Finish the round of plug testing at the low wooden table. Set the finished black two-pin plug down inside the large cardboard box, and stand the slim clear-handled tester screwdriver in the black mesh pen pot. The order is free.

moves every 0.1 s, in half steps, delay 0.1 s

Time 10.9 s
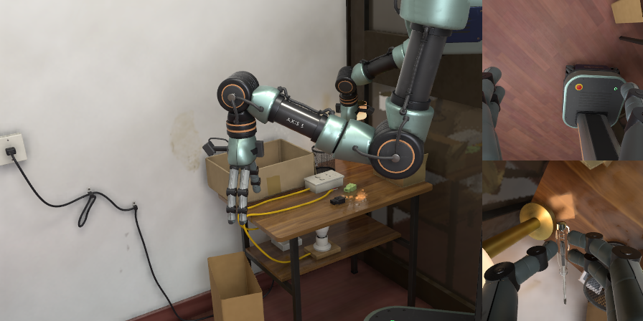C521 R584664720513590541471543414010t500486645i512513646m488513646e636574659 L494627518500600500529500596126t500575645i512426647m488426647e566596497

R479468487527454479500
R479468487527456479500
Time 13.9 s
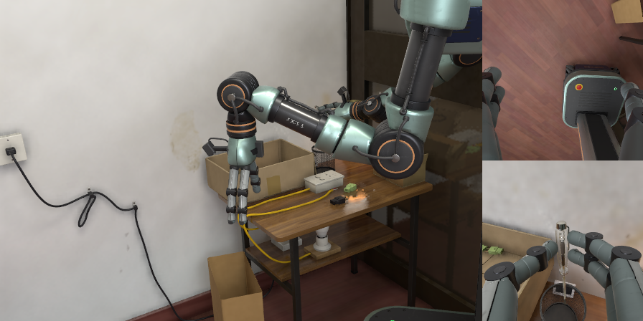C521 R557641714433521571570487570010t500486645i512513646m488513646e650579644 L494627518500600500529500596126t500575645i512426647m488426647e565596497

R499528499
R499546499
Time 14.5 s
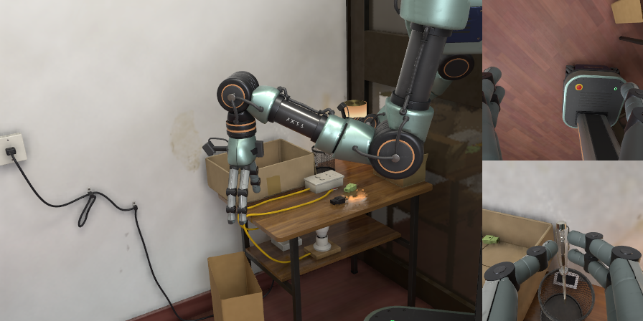C521 R556657715433521571570487570010t500486645i512513646m488513646e640586639 L494627518500600500529500596126t500575645i512426647m488426647e565596497

R500550497
R500536497500500500500
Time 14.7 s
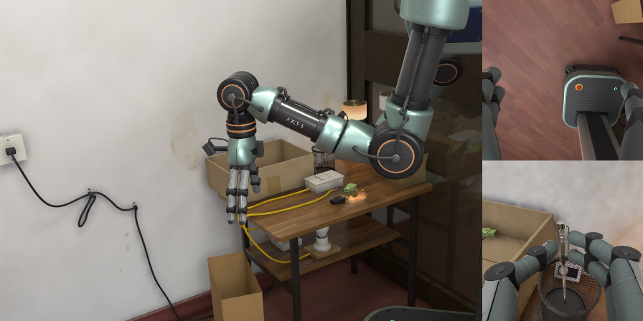C521 R556663715433520571570487570010t500486645i512513646m488513646e632589637 L494627518500600500529500596126t500575645i512426647m488426647e566596497

R500524497
R501516496
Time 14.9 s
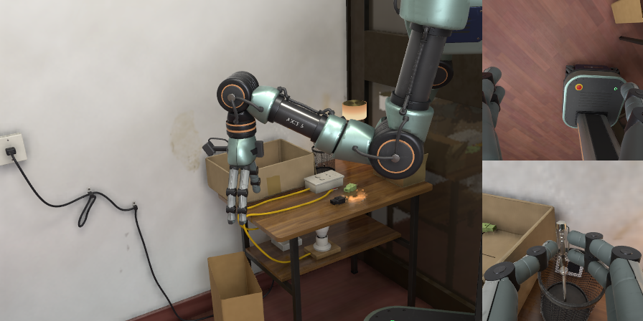C521 R556667715433520571570487570010t500486645i512513646m488513646e625591637 L494627518500600500529500596126t500575645i512426647m488426647e566596497

R503512497t500503499i500498500m500498500
Rt500501500i500499500m500499500
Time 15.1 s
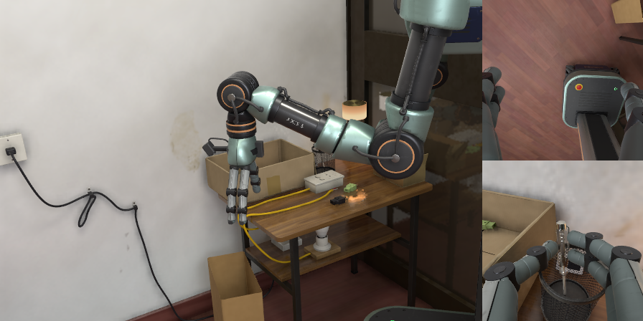C521 R556669714433520571570487570010t500486645i512513646m488513646e623591636 L494627518500600500529500596126t500575645i512426647m488426647e566596497

R501500499t500499500i500501500m500501500
Rt500498500i500502500m500502500
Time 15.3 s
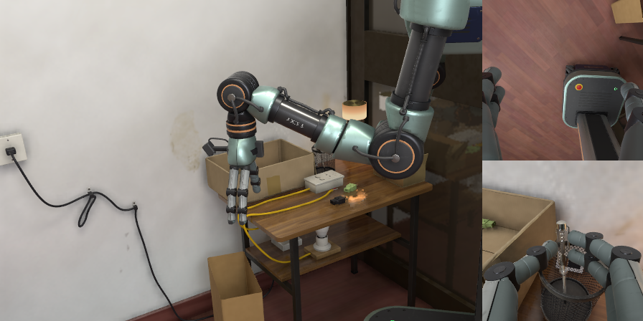C521 R556669714433520571570487570011t500486646i512514646m488513647e622591637 L494627518500600500529500596126t500575645i512426647m488426647e566596497

Rt500497500i500504500m500504500
Rt500496500i500505500m500505500
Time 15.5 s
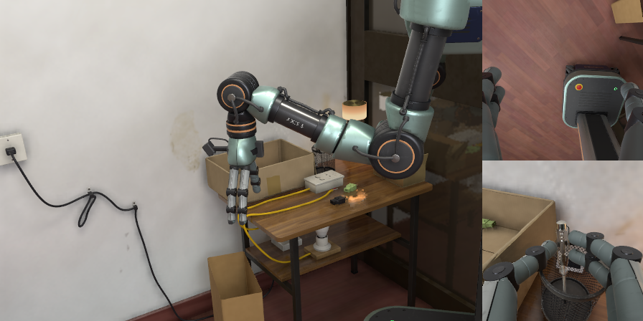C521 R556669714433520571570487570013t500485645i512515646m488514647e622591636 L494627518500600500529500596126t500575645i512426647m488426647e566596497

Rt500494500m500505500
Ri500503500
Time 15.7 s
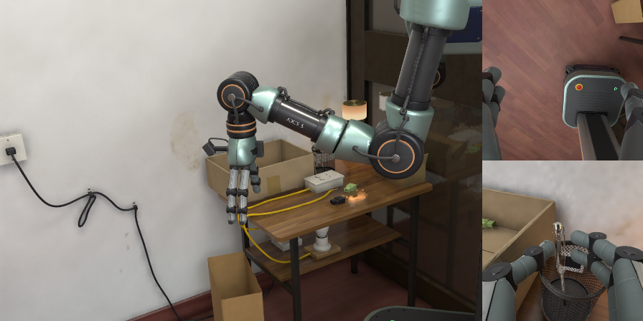C521 R556669714433521571570487570020t500481646i512518646m488518647e622591636 L494627518500600500529500596126t500575645i512426647m488426647e566596497

Ri500502500
hold
